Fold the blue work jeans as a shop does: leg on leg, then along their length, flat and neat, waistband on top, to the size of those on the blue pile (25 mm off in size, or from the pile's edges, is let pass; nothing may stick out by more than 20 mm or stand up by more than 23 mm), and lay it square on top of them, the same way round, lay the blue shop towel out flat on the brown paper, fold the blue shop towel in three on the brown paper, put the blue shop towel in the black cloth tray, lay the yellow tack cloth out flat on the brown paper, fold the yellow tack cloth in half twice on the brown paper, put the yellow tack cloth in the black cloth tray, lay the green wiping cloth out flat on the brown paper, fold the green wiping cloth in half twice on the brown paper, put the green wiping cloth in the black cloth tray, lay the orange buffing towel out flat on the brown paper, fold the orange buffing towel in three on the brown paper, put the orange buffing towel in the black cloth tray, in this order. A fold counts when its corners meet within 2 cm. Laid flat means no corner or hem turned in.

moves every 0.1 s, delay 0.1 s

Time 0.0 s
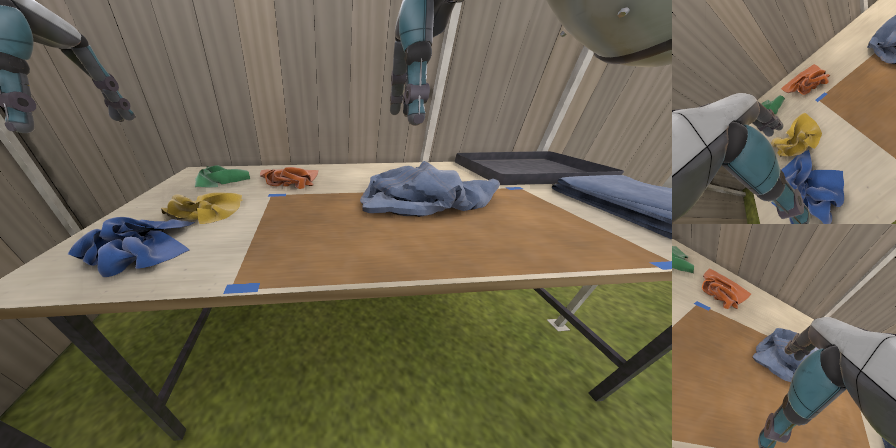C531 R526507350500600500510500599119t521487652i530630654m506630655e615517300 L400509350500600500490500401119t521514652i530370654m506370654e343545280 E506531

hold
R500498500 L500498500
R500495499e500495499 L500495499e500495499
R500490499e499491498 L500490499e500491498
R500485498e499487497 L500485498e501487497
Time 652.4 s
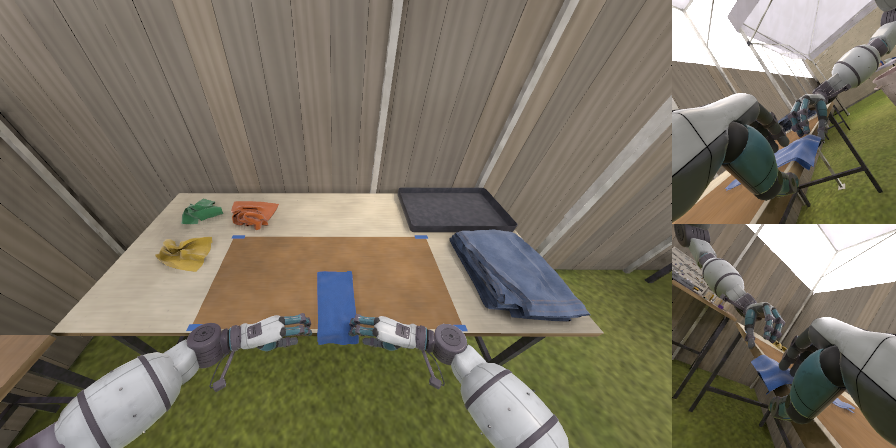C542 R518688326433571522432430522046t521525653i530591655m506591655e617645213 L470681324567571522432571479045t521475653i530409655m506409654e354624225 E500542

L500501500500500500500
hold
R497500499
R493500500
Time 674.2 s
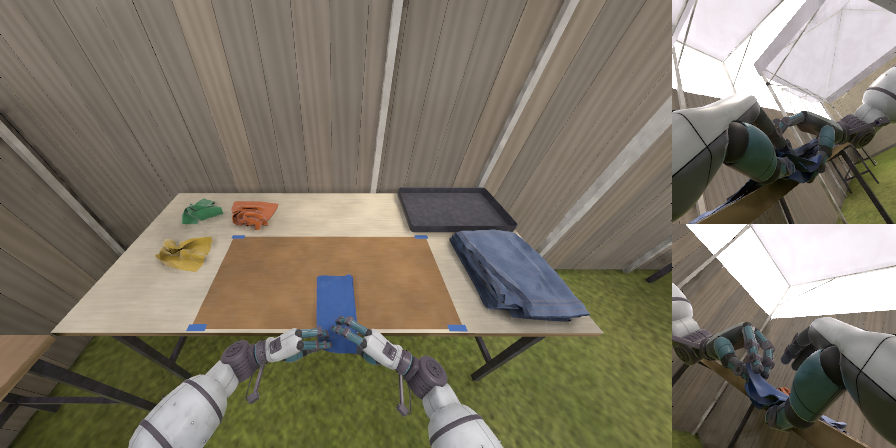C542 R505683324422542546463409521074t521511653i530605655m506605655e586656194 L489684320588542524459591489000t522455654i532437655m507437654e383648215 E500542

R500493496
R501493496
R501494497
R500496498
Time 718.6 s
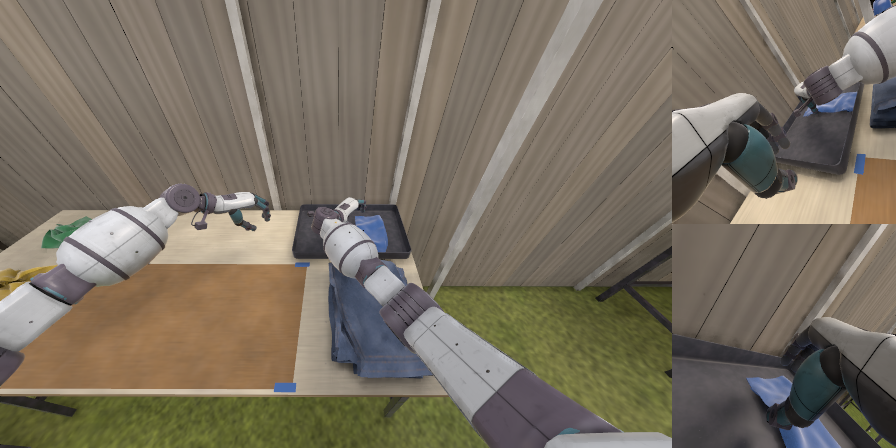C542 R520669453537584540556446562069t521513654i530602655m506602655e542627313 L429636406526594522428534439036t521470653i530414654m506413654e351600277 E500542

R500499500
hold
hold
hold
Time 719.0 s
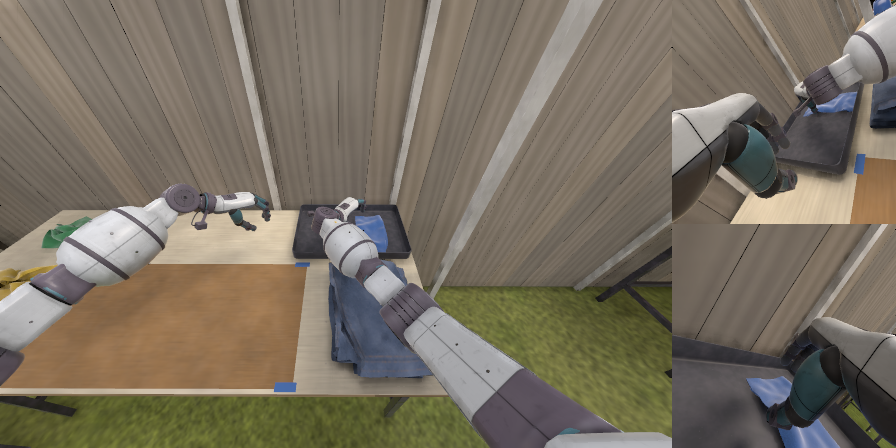C542 R520669453537584540556446562069t521513654i530602655m506602655e542627313 L429636406526594522428534439036t521470653i530414654m506413654e351600277 E500542

B503500500
B510500499
B515500499
B513500499
hold
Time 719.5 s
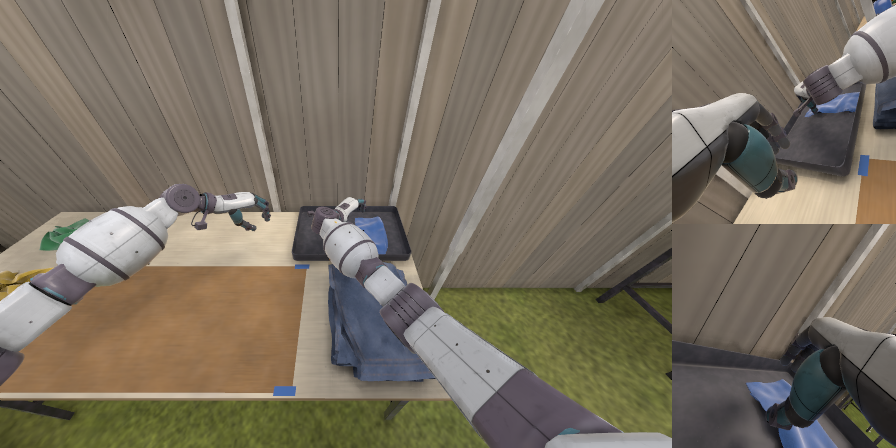C542 R520668453537584540556446562069t521513654i530602655m506602655e542627314 L429635406526594522428534440036t521470653i530414654m506413654e351600278 E500542

hold
hold
R501501495 L500497496 B500500500
R502512496
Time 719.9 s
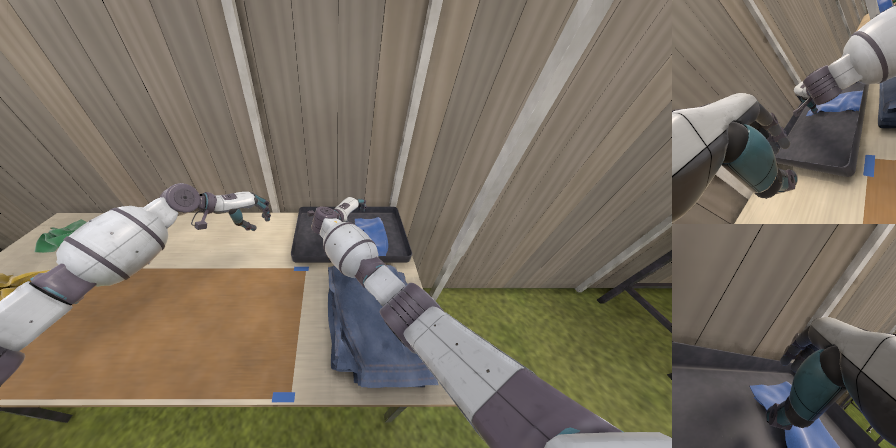C542 R520669453537584540556446562069t521513654i530602655m506602655e542627313 L429636406526594522428534440036t521470653i530414654m506413654e351600277 E500542

R503516498500500500500
R503511498
R503507496501500500500 L500498499
R502507494
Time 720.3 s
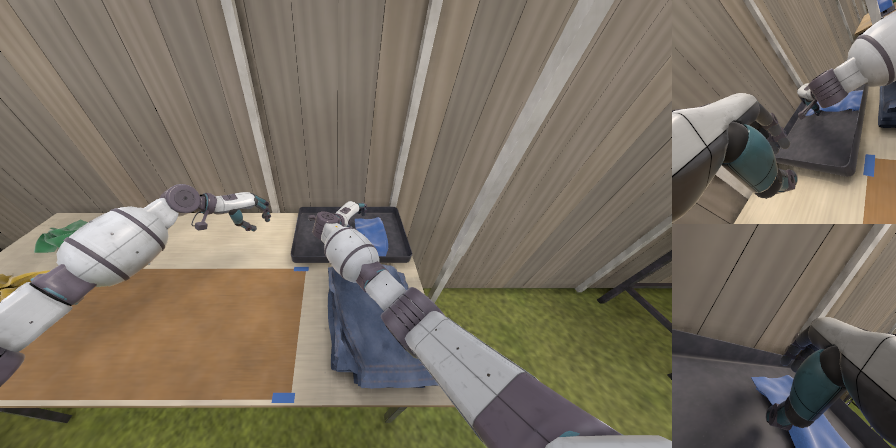C542 R521674450537584540556446562069t521513654i530602655m506602655e543629310 L429637405526594521428534439036t521470653i530414654m506413654e351600276 E500542

R501506496
hold
hold
hold
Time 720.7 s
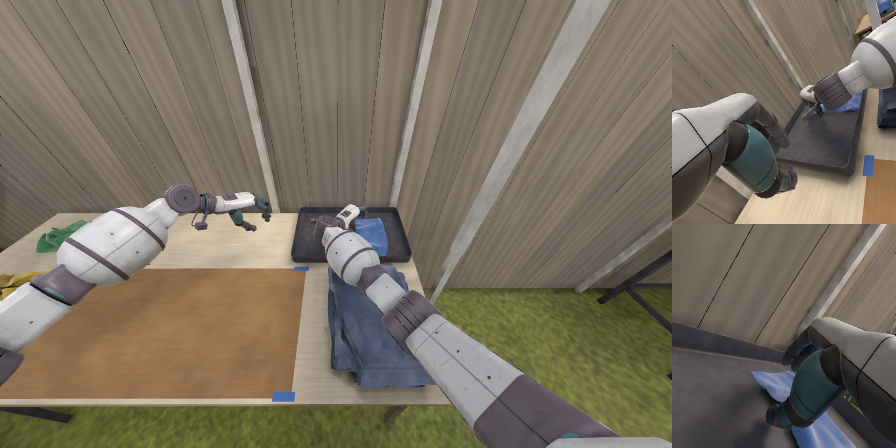C542 R521676450537584541556445562069t521513654i530602655m506602655e543630310 L429636406526594522428534439036t521470653i530414654m506413654e351600277 E500542

hold
hold
R502502501
R503504502
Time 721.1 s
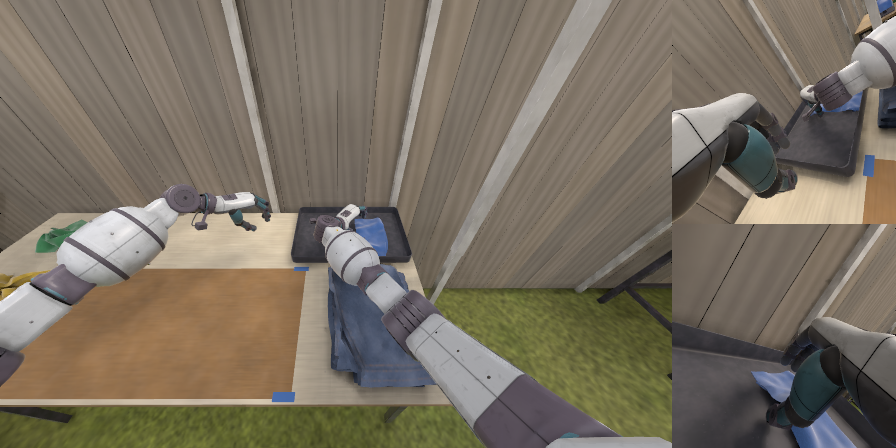C542 R522676450537584541556445562069t521513654i530602655m506602655e543630310 L429636406526594522428534439036t521470653i530414654m506413654e351600277 E500542

R503504503
R503503503
R505502502t500501499
R507502502
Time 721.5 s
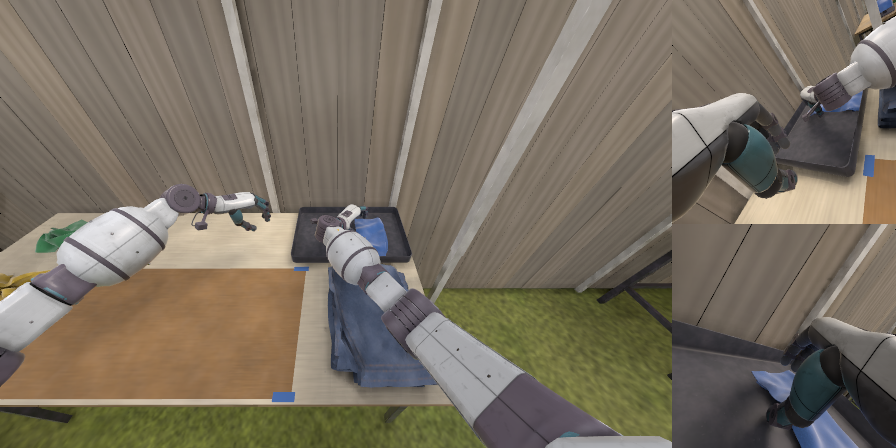C542 R523677451537584541556445562068t521514654i530602655m506602655e543630311 L429636406526594522428534439036t521470653i530414654m506413654e351600277 E500542

R508502502t500500499
R508501502
R508500502
R507500502t500498500
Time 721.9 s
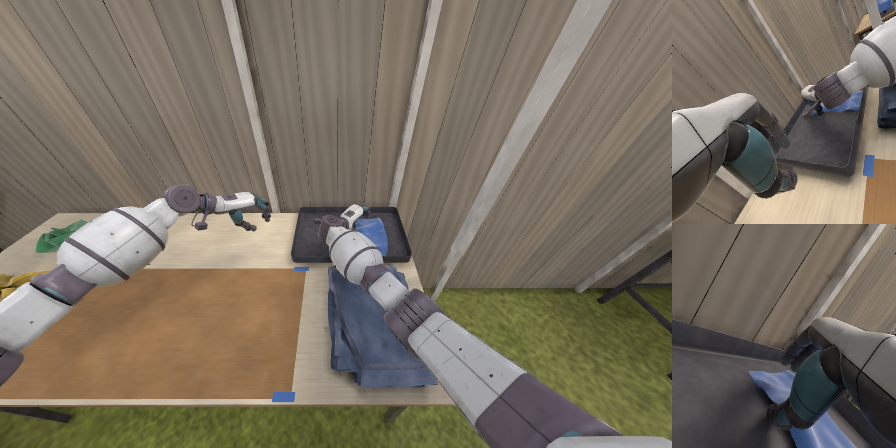C542 R526678452536584541556446562067t522515653i530602655m506602655e545630311 L429636406526594522428534439036t521470653i530414654m506413654e351600277 E500542

R507500502
R506500502
R504501501
hold
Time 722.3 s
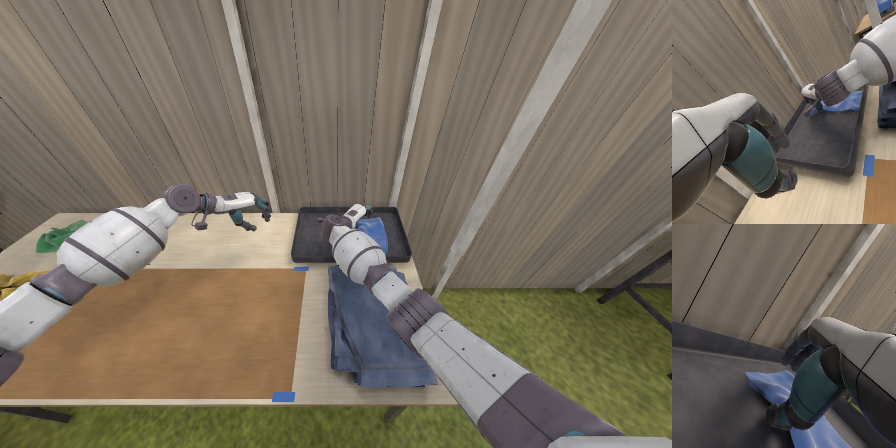C542 R529677452536584540556446562068t522514653i530602655m506602655e547630311 L429636406526594522428534439036t521470653i530414654m506413654e351600277 E500542

hold
Rt499498501
R500501501
R497500502
R494501503t499498500
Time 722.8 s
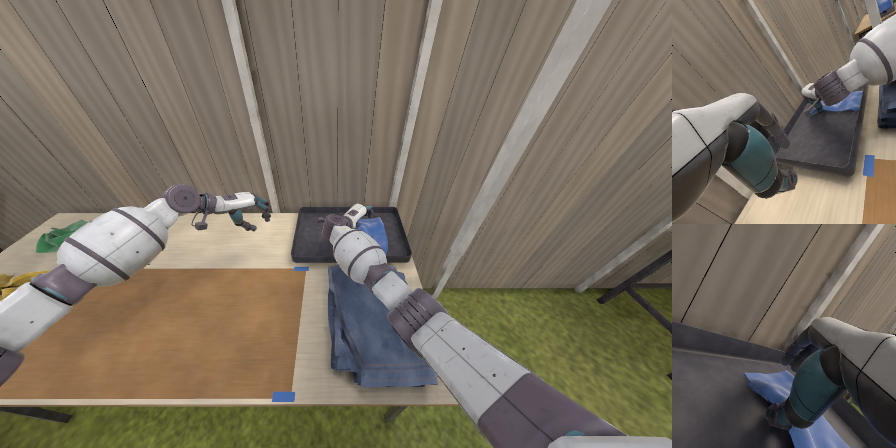C542 R529677453536584540557446562068t521514653i530602655m506602655e547630311 L429636406526594522428534439036t521470653i530414654m506413654e351600277 E500542

R491501504
R490500504
R490499504
R491499504t502497500
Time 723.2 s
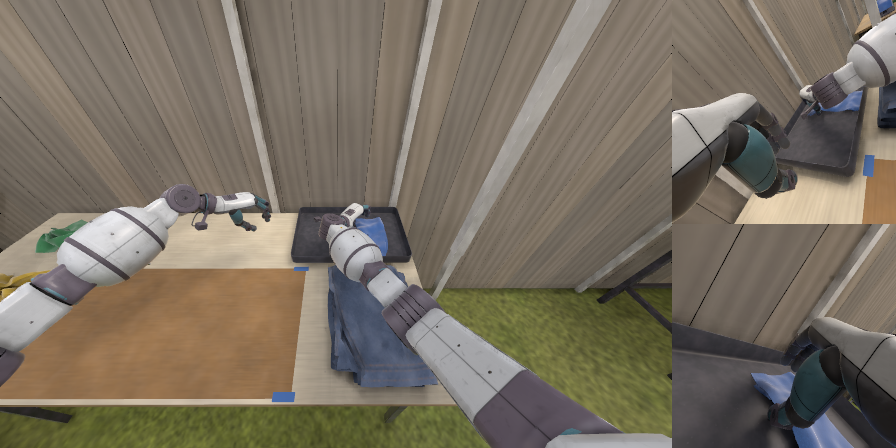C542 R525677454537584540556446562067t520515653i530602655m506602655e543628312 L429636406526594522428534439036t521470653i530414654m506413654e351600277 E500542

R491500504t502497500e494492507
R492500504
hold
R498500501
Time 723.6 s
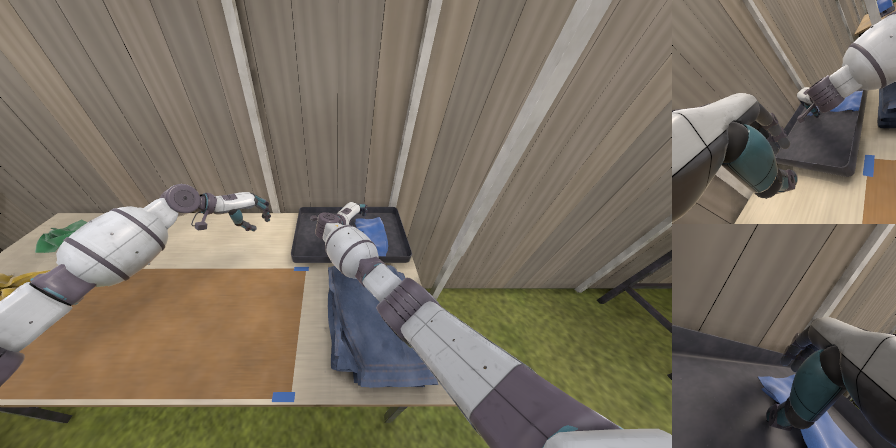C542 R522677455537584541556445562069t521513653i530602655m506602655e540625315 L429636406526594522428534439036t521470653i530414654m506413654e351600277 E500542

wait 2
Rt500499500
hold
Rt501500500
R501501501
Rt500501500
hold
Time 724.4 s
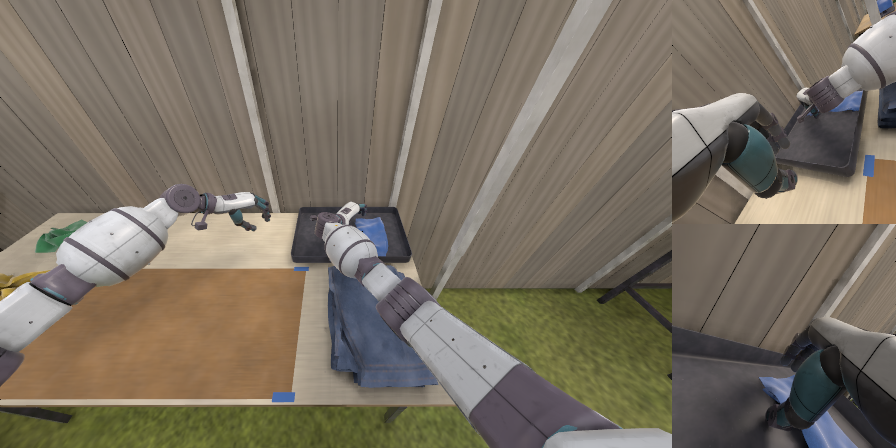C542 R522677456537584541556445562069t522513653i530602655m506602655e540624315 L429636406526594522428534439036t521470653i530414654m506413654e351600277 E500542

R500501500
hold
R498491499t500503500i500497500m500496500e509498503
R494474497500499499500t500507500i500493500m500493500e517497504
R497469492498496500500t500510500i500490500m500490500
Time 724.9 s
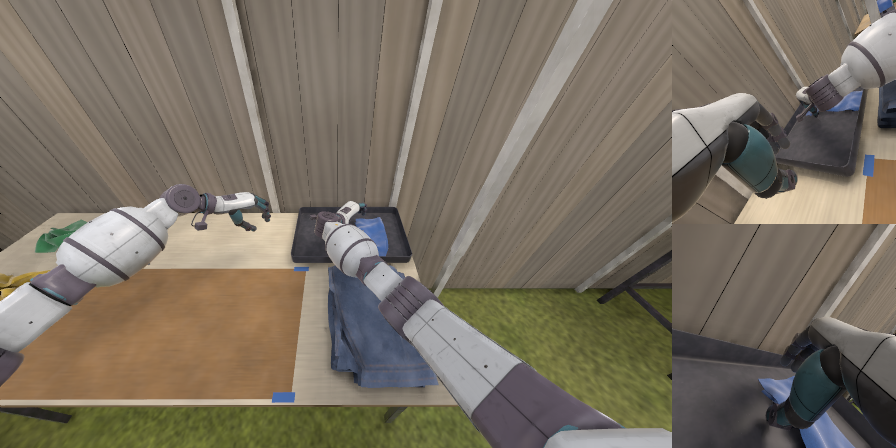C542 R522674455537584541556445562066t522515653i530600655m506600655e542624315 L429636405526594522428534439036t521470653i530414654m506413654e351600276 E500542

R506479486495491502500t499511500i500489500m500489500
R515491480493487504500t499510500i500489500m500489500
R518492480493485504500t500510500i500489500m500489500
R517490481494485503500t500510500i500489500m500489500e551511481
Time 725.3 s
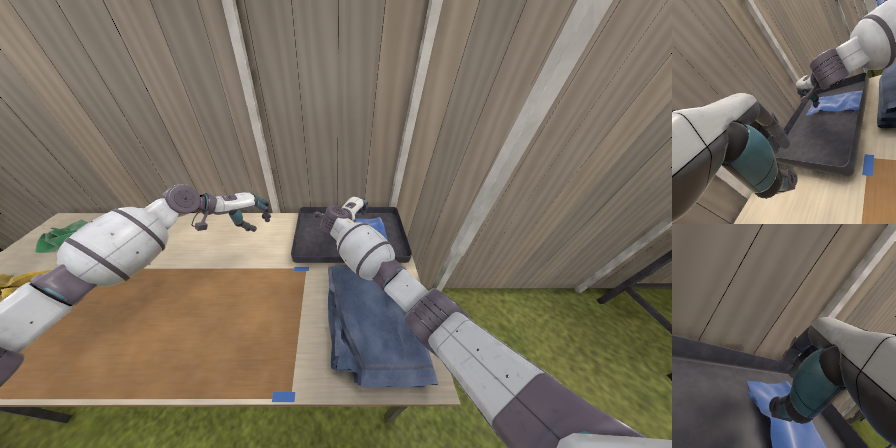C542 R524666449528588539548452573040t521527653i530587655m506587655e557630311 L429636405526594522428534439036t521470653i530414654m506413654e351600277 E500542

R516491481494485503500t500510500i500494500m500494500e545509481
R517492480493485504500t500510500i500494500m500494500
R517492481493485504500t500504500i500496500m500496500
R516491482493485504500i500498500m500499500
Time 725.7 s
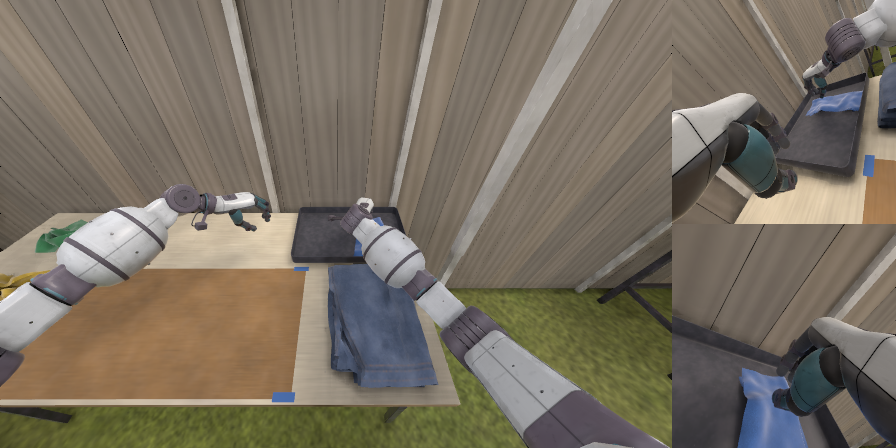C542 R530663440515592536532461586019t521539653i530578655m506578655e577634302 L429636405526594522428534439036t521470653i530414654m506413654e351600277 E500542

R515492481492486503500t500503499i500496499m500498499
R515493481491486502500t500502500i500499500m500499500
R514494482491486502500i500499500
R513494483490486501500
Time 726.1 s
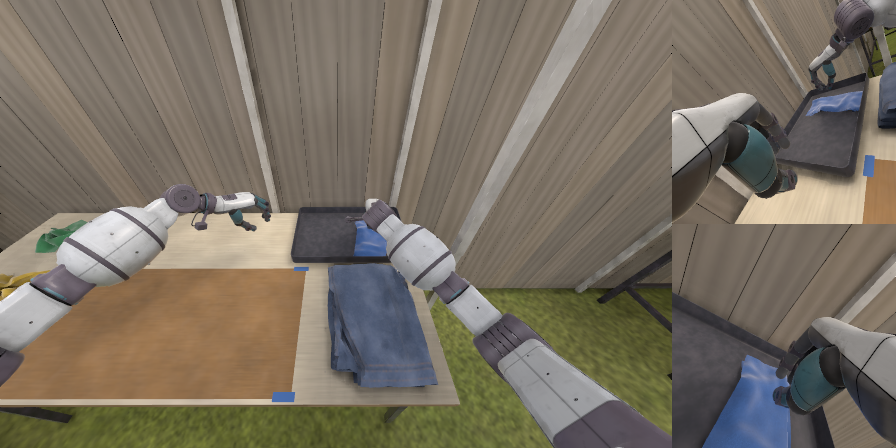C542 R536660431506596527514472595014t522541653i530575655m506575655e593632297 L429636406526594522428534440036t521470653i530414654m506413654e351600277 E500542

R513494483490486501500
R513494483490486501500
R513495483490486501500
R510496487492489501500
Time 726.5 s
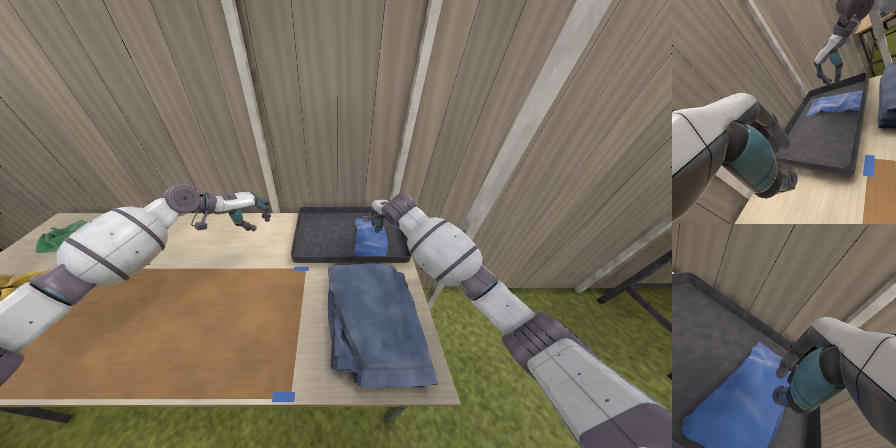C542 R541658423501599514493486599014t522541653i530575655m506575655e606626295 L429636406526594522428534440036t521470653i530414654m506413654e351600277 E500542

R505497494
hold
hold
hold
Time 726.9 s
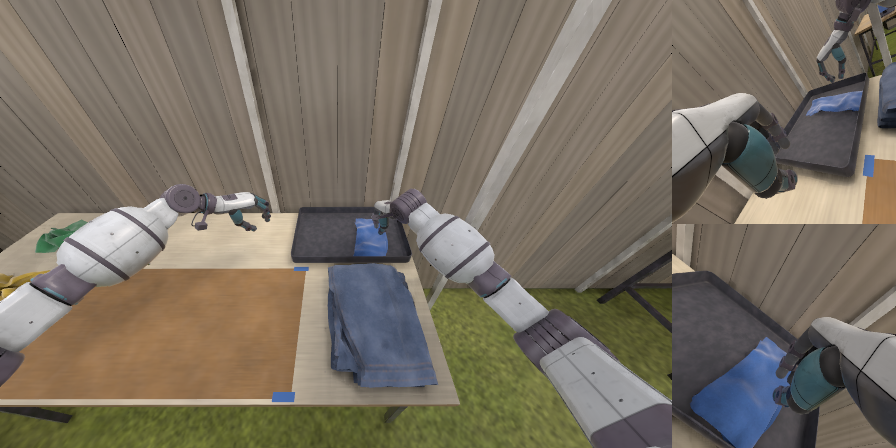C542 R543657420500600509487491599014t522541653i530575655m506575655e611623294 L429636406526594522428534439036t521470653i530414654m506413654e351600277 E500542

hold
R501502500 L500502500
R500512498499499500500e495515497 L500512499499500500500e504516500
R500526496498499500500e490534495 L500525498498500500500e507535499
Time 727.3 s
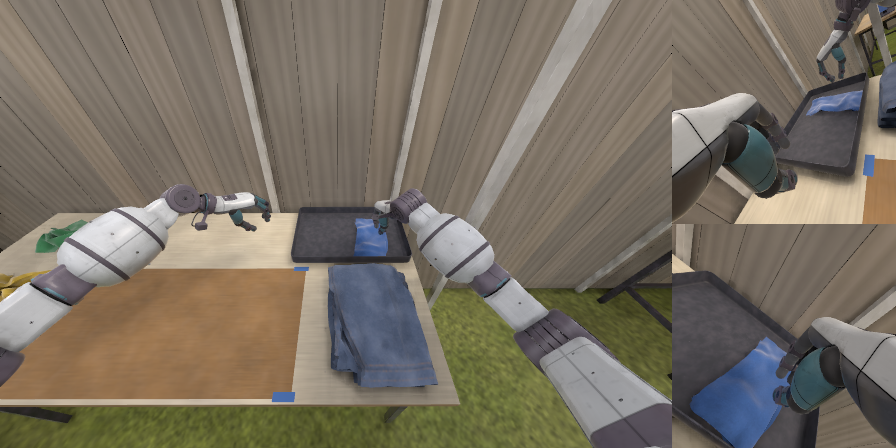C542 R543657420500600509486491599014t522541653i530575655m506575655e611623294 L429636406526594522428534439036t521470653i530414654m506413654e351600277 E500542

R499535496498500500500e488546495 L501535497497500500500e507545499
R500526501e488544498 L500526501e505542500
R500516503e488539500 L500517502501500500500e504537501
R500513502e489537501 L500513500502500500500e503534501
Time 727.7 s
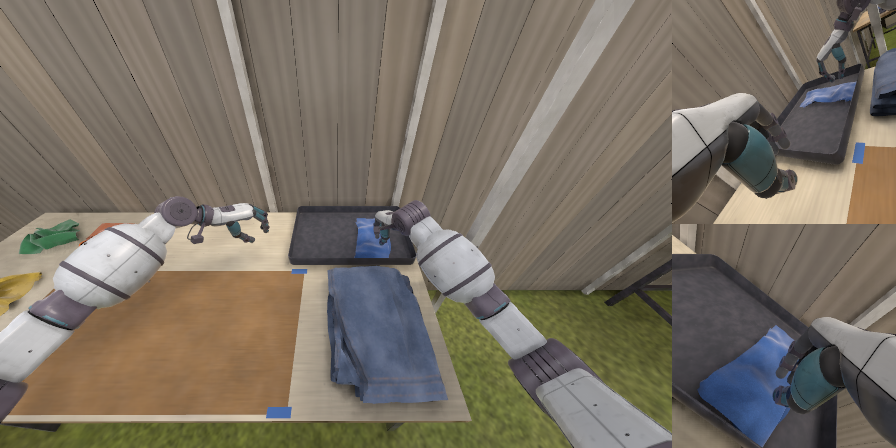C542 R543662409499600507486493599014t522541653i530575655m506575655e606631282 L429641394526595519428532438036t521470653i530414654m506413654e354608266 E500542

R500503503502500500500e490533504 L500504501502500500500e501530503
R500493504e491521504 L500494503502500500500e501518504
R500494502501500499500
L500497501
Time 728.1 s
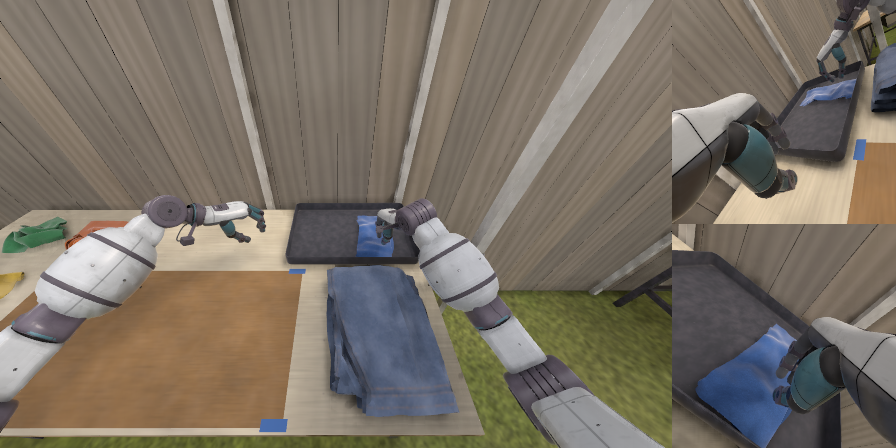C542 R543653404499600509486491599014t522541653i530575655m506575655e602636277 L429632389526594522428534439036t521470653i530414654m506413654e355611261 E500542

hold
hold
hold
hold
hold
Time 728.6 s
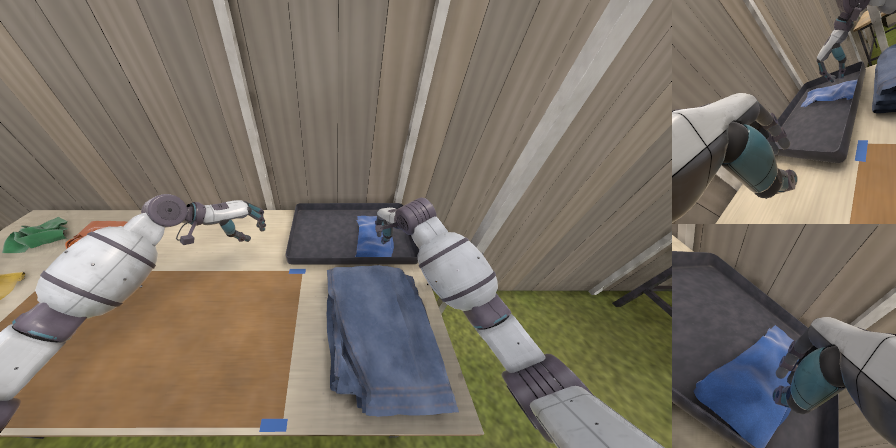C542 R543654404500600509486491599014t522541653i530575655m506575655e601636278 L429633390526594522428534439036t521470653i530414654m506413654e355612261 E500542

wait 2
R502507497498500500500
R503513495496500500500
R503516494495500500500
R502515494496501500500
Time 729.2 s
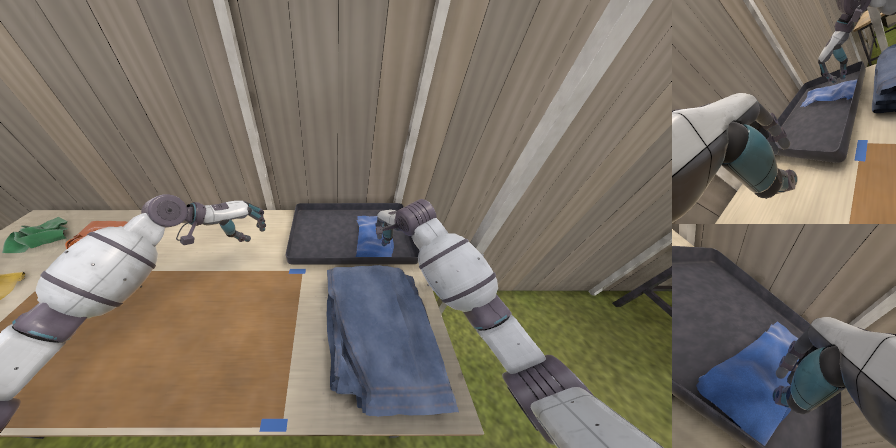C542 R544657403500600506486494599014t522541653i530575655m506575655e601636277 L429633390526594522428534439036t521470653i530414654m506413654e355612261 E500542

R501513495497501500500
R500510498
R500508500
R500508500
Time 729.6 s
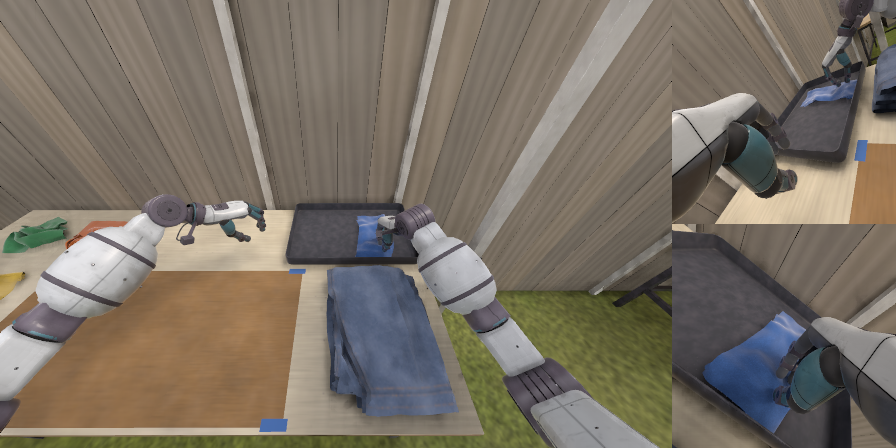C542 R544662401500600502487498599014t522541653i530575655m506575655e601637276 L429633390526594522428534439036t521470653i530414654m506413654e355612261 E500542

R500508500
R500508500
hold
hold
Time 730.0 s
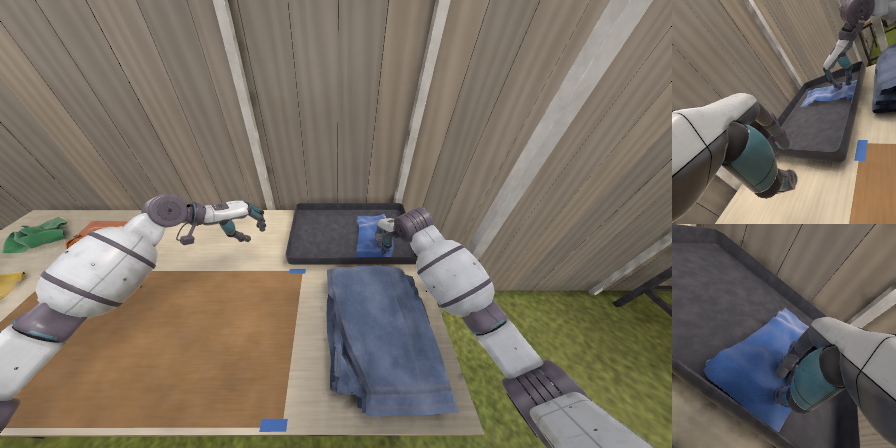C542 R544665401499600502487498599014t521541653i530575655m506575655e600638275 L429633390526594522428534439036t521470653i530414654m506413654e355612261 E500542

hold
hold
Lt506498501i500494501m500499501
Lt536481497i502472500m500483505
Lt560457482i504440489m499452503
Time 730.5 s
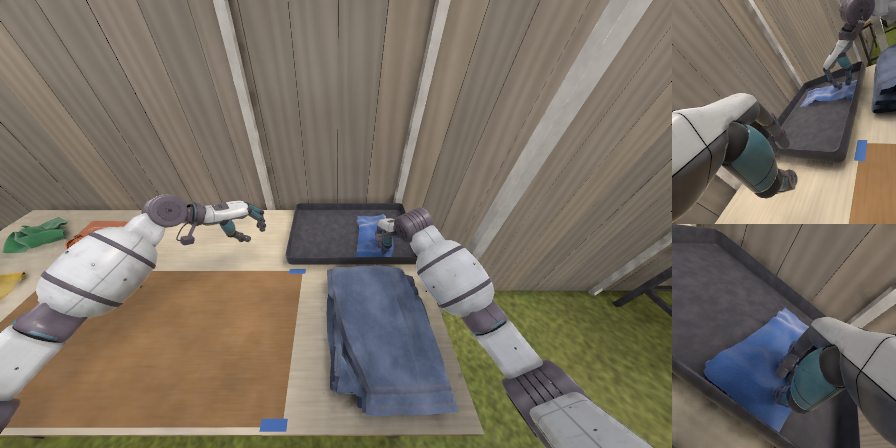C542 R544665401499600502487498599014t521541653i530575655m506575655e600638275 L429633390526594522428534439036t522470653i530413655m506413654e355612261 E500542

Rm499500499 Lt559435461i506428475m500416484
Lt527426447i506443471m501420471
Ri500501499 Lt495440453i504466475m501448471
Lt483466474m501479483
